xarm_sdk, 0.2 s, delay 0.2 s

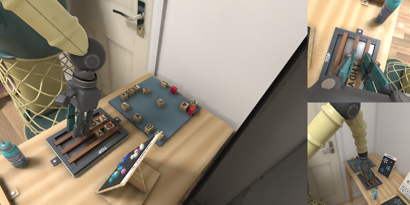R 649 -218 55, 1 -34 -94, -99 9 -5, 23. Camera 1002 -379 536, -37 60 -71, 79 61 10
arm.set_servo_cartesian([648.7, -218.0, 55.2, -177.2, -19.9, -96.3])
arm.set_gripper_position(173)

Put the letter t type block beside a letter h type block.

arm.set_servo_cartesian([650.7, -216.1, 47.8, -179.9, -19.9, -95.3])
arm.set_gripper_position(114)
